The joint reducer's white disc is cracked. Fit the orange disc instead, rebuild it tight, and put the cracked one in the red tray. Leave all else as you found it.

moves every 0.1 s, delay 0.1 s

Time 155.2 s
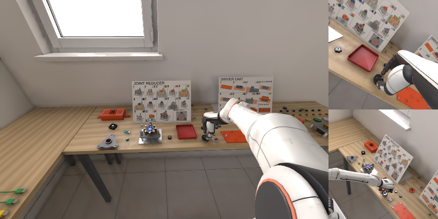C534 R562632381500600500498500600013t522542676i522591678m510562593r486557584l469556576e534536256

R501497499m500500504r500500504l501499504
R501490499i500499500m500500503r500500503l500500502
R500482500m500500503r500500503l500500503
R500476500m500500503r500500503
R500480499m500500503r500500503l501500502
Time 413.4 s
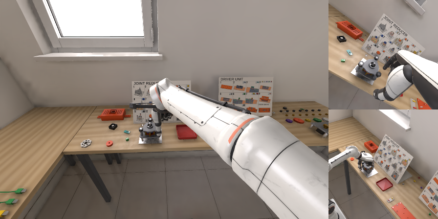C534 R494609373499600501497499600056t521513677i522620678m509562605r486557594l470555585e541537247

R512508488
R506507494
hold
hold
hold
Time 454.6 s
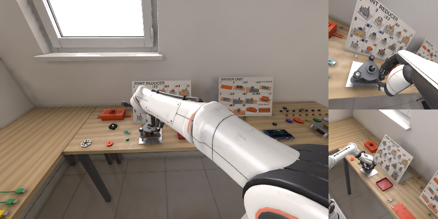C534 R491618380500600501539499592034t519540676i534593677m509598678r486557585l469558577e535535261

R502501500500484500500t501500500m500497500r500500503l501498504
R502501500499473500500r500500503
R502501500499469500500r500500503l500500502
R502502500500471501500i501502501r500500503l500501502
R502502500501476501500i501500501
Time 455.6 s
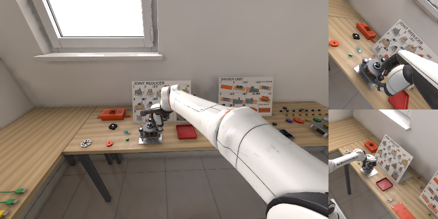C534 R491618381501600501465500593036t521539677i533598679m509594678r486557593l470556585e537536254

Ri501498499
hold
Rt500504500i501493499m500495500
Ri500495500
Rt500504500i500495500m500495500
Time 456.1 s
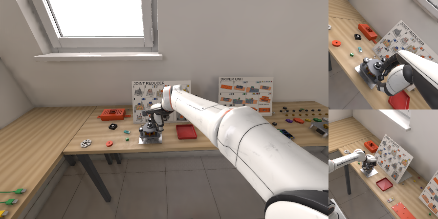C534 R491618381500600500464500593031t521541677i534593678m509592678r486557593l470556585e537536254

Rt500504500i500495500m500495500
Rt500504500i500495500m500495500
Rt500504500i500495500m500499500
R501501499t500504500i500495500
Rt500504500i500495500m500501499
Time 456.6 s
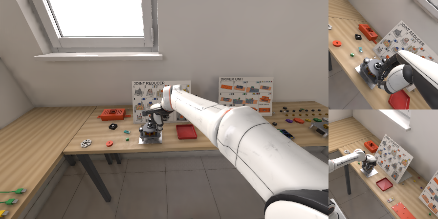C534 R491618381500600500463500593019t521547677i534587678m509588678r486557593l470556585e537536255

Rt500504500i500494500
Rt501510497i499495498m500493498r500501499l501500499
Rt502521493i498489496m500488496r500500496l501500496
Rt503530488i497485494m499484494
R501501499500505500500r500500496l501501496
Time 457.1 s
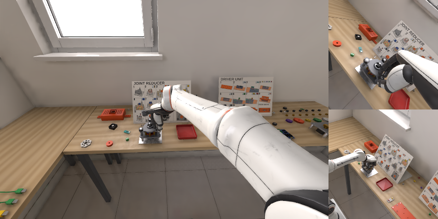C534 R491618381500600500463500593015t522550676i534585678m509587678r486557591l470556582e537536255

R500501499499514500500t503529489i497484495m499485494r500500496l501501496
R500501499499521500500m500484494r499500496
R500501499499523500500r499501496l500501497
R500502499499524500500t507529489m499483493r500501496l500501497
R500502499499528499500
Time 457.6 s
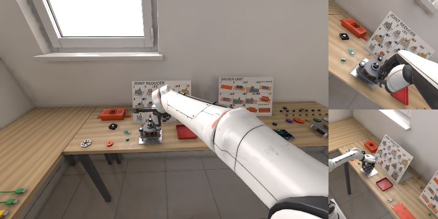C534 R491618381499600500494500600013t517551676i535582678m510588679r486557585l470557577e538536254

R500502499499531499500t510529489i496487495m499482492r500501497l500501497
R500502499500531499500
R501502499500520499500t512528489m499480491r499502498l500501498
R502502499499508499500
hold
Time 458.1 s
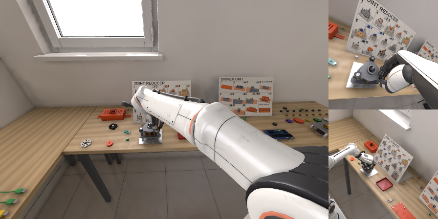C534 R490618381499600502538499592012t516552675i534581678m509589679r486559581l469559573e536535260

Rt513527490r500502498
hold
Rt514527490
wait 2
Rt507516495i498494497m500488495
Rt500502500i500499500m500499500
R503501498t499499500i500501500m500501500
Rt499499500i500502500m500501500
Rt500498500i499502500m500501500
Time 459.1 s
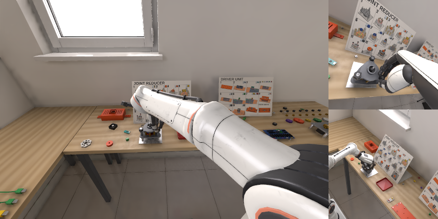C534 R490618381500600501539499592015t517550676i535582678m509591679r486561579l469559573e535535261

Rt500497500i499503500m500502500
Rt502491500i500511500m500506499r500498503l501498503
Rt503491500i500513500m500507498r500497509l500498505
Rt503493501i499514501m500505499r500499507
Rt502497501i499511502m500499500r500499504l501498507
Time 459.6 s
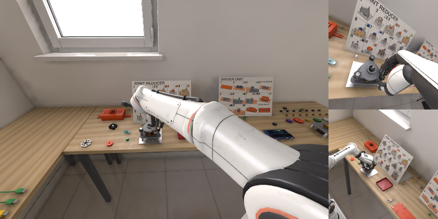C534 R491618380500600501539500592032t519541676i534592677m509598678r486558585l469557576e535535261

R501499500m500496500r500500503l501499506
R501495500t501499500m500496500l501499506
R501490500i500501501r500500503l500500503
R501485500i500495500r500500503
R498484504i500494499r500500503
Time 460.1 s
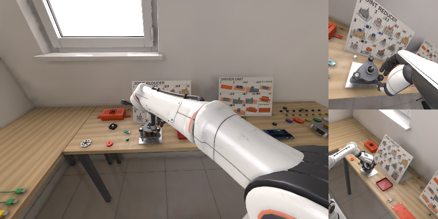C534 R491615380500600500540500592037t521539677i533600679m509595678r486558590l470555584e535535261

R492485514500502500500
R486490524499503500500r500499502
R480496532499504500500
R479499534500504500500
R481500530501504500500
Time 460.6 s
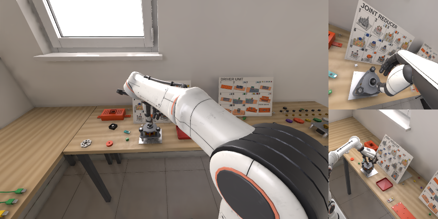C534 R483610392500600499544501590035t521539677i533594678m509595678r486557594l469555584e529536271

R486503523
R492508513501501501500
R497509505
R500505501
R501501499501500500500
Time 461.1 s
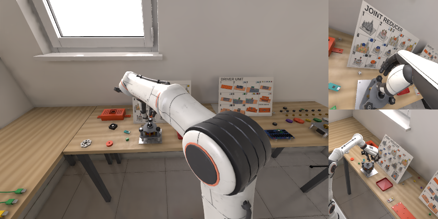C534 R478613401500600499547501588035t521539677i533594678m509595678r486557594l469555584e521540283

hold
hold
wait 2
R502498499
hold
hold
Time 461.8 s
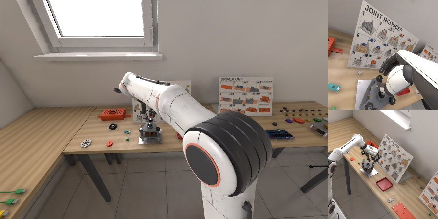C534 R478613401500600500547500588035t521539677i533594678m509595678r486557594l469555584e522540283

hold
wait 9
R501504500
R501509500
R502511500500501500500
R502508500
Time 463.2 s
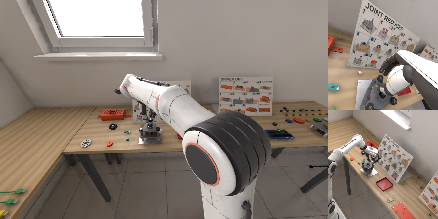C534 R478616401500600500547500588035t521539677i533594678m509595678r486557594l469555584e521540283

hold
R501500499
hold
Rt501500500
Rt501503500i500498500m500497500
Rt500505500i500496500m500495500
Rm500495500
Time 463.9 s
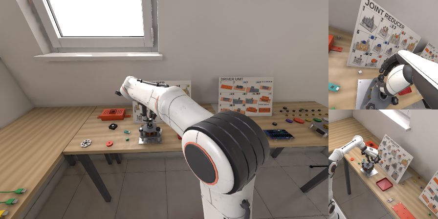C534 R478617401500600500548500588033t521539677i533593678m509593678r486557594l469555584e521540283

Rt500505500i500496500m500495500
Rt500505500i500496500m500495500
Rt500505500i500496500m500495500
Rt500505500i500496500m500501500
Rt500505500i500501500
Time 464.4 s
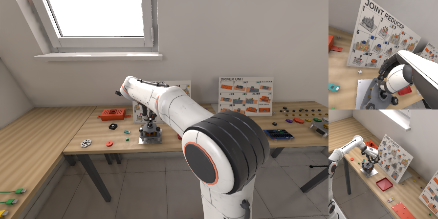C534 R478617401500600500548500588020t521546677i533588678m509587679r486557594l469555584e521540283

Rt500505500
Rt500506500
Rt501507498i500496499m500496499r499500499
Rt502518493i499490497m500490496r499501497l501501497
Rt503528489i498484496m499485494r500500496l501501496
Rt503530488i497485495m499486494r500500496
R501500500500503500500r500500496l501501496
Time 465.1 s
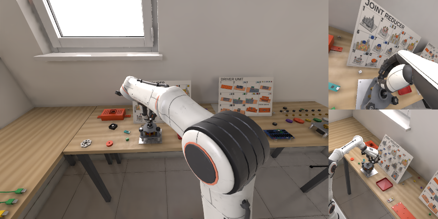C534 R478617401500600500548500588015t521551676i534587678m509587677r486557591l470556582e521540283

R501500500500519500500r500500496
R501500500500535500500r500501496l501501497
R501500500500542500500r500501496l500501497
R501500501499542499500
R502500501498539499500t504530488i498486495r500501496l500501497
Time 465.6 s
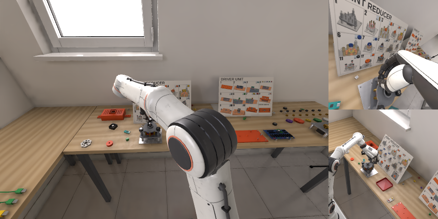C534 R478617402499600501581500559014t521551676i533586678m508586677r486558585l470558577e514545292

R503500500498534500500
R503500500499529500500r500501497l500501497
R503500500499527499500r499502498
R503500500499523499500
R503501499499512500500
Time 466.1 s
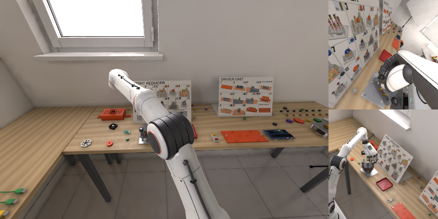C534 R478617402500600501600500500013t521550676i534586677m508585677r486559580l469559573e502560311

Rr500502499
hold
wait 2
Rt502519494i498492498m500494498
Rt500503499i500499500m500499500
Rt500499500i500501500m500501500
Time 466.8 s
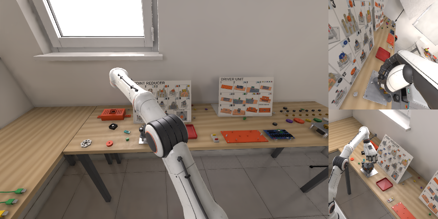C534 R478617402500600501599500490014t521550676i534586677m508584677r486561579l469559572e501564314

Rt500499500i500502500m500502500
Rt500500499i500503500m500503500
Rt500499500i500503500m500503500
Rt500492499i500507500m500509500r500498503l501498503
Rt500491500m501511501r500499505l500498505
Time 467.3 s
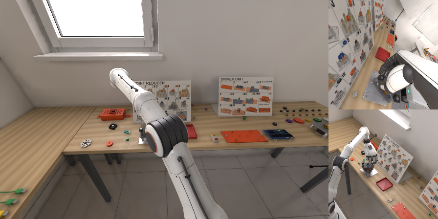C534 R478617402500600500599500490020t521546677i534589678m508587677r486561579l469559572e501564314

Ri500503501m501511502r500497510l501497508
Rt501498500m501508502l501498507
R501499499500496500500r499500505l500500504
R501499499500486500500r500500503l500500502
R501499499500477501500m500504502r500500503l500500503
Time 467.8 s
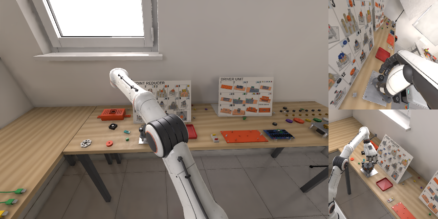C534 R478617402500600500600500492036t521538676i534594678m509597677r486558590l469556581e501563314

R500498499501473501500m500497500l501500502
R500497498502470501500m500494500r500499502l501500502
R499497498502466501500
R500496498501463501500r500499501
R500497498501460501500
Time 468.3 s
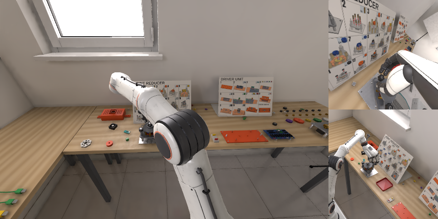C534 R478618402500600499590500544035t522538676i534594678m509595678r486557593l470556584e509549299

R501497498502459501500t498501500
R502497497502466501500t494501500
R504497496502483501500t489501500
Rt485500500
Rt489498500
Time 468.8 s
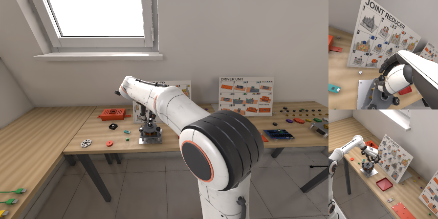C534 R478617402500600500549500587032t528541676i534594678m509594678r486557594l470556584e521540284

Rt496499500
R500499500t501504500i499493499m500494499
Rt502504500
Rt503505500i500494500m500494500
Rt502504500i500501500m500496500
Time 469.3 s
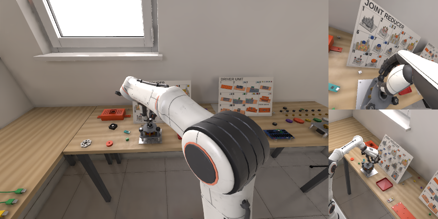C534 R478617401500600500548500588026t519542676i533588678m509590678r486557594l470556584e521540283

Rt501504500i500501500m500495500
Rt501504500m499500500
Rt501504500
Rt500504500m500501499
Rt500504500
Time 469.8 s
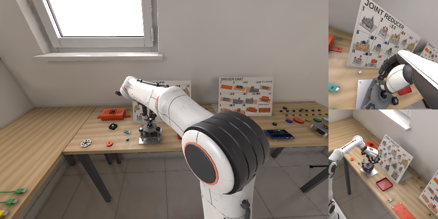C534 R478617401500600500548500588019t521548677i534589678m508588678r486557594l470556584e521540283

Rt501508498i499496499m500495498r500500499l500500499
Rt502519493i499490497m499489496r500500496l500500496
Rt504529488i498485495m499484493l501500496
R501500500500508500500m499485494r500500496l501501496
R501500500500526500500r500500496l501501496
R501500500499539500500r500500496
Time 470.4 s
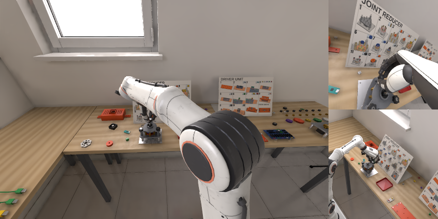C534 R478617401499600500557500582014t522551676i534587677m508586677r486557589l470557580e520540284

R501500501499542500500m500487495r500501496l500501497
R501500501499541499500r500501496l500501497
R502500500499537499500
R502500500499531499500t502528489r500501496l500501497
R503500500498528500500
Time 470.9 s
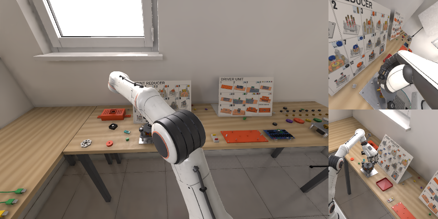C534 R478617402500600501598500522014t522550676i534586677m508585677r486558583l470558575e507552302

R504500500498527500500
R503500500499519500500m500489495r499502499l500501499
R503500499499508500500
R503500499
Rt503529489r500502499
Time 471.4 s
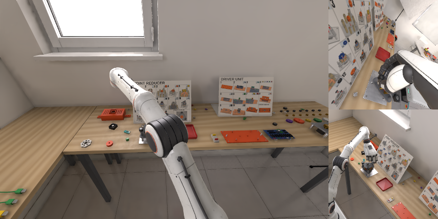C534 R478617402500600500599500489014t521550676i534586677m508584677r486560580l469560573e501564314

R503500499500500500500
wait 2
Rt502519494i498492498m500493497
Rt500505499i500498500m500498500
Rt500499500i500501500m500501500
Rt500499500i500502500m500501500
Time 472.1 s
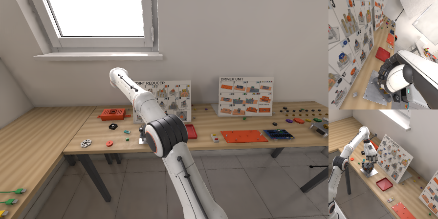C534 R478617402500600500599500489015t521549676i534586677m508584677r486561580l469560572e501564314

Rt500499500i500503500m500502500
Rt500499499i500503500m500503500
Rt500493499i500507500m500508500r500499502l500499502
Rt501492499m500510500r500500505l501497507
Rt501493500i500503500m501510501r500498505l500498505
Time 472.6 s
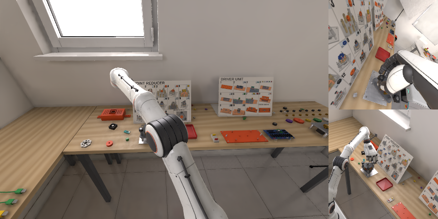C534 R478617402500600500599500489023t521544676i534590677m508588677r486561580l469560573e501564315

Rt500498501i500501501m501507502r500497509l501498507
R501499499500497500500m501505502l501499506
R501499499500486500500r499501505l501499505
R501499499500477500500r500500503
R500498498501473501500m500499500r500500503l501499502
